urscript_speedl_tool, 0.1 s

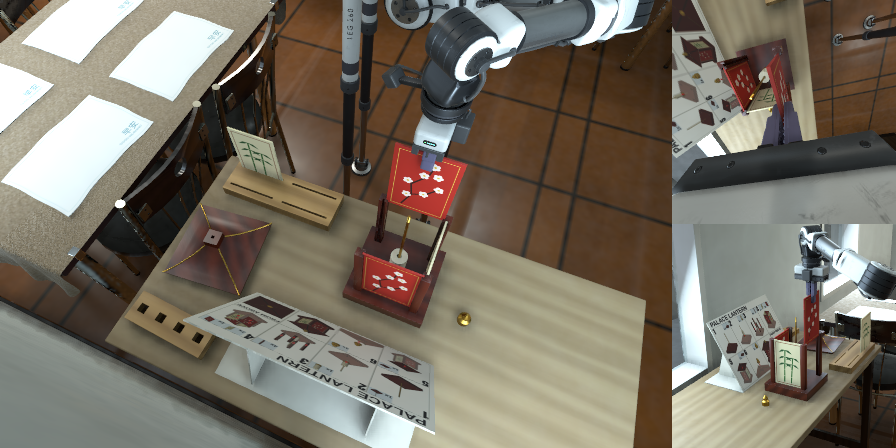R 139 563 428, 0 100 0, 39 0 92, 3. Base. Camera 929, -2 88 48, 100 3 0

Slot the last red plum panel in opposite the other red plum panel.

speedl(in_tool([0.000, 0.000, 0.124, 0.00, 0.00, 0.00]), a=5)
rq_move(254)
set_base([0.000, 0.000, 0.00])
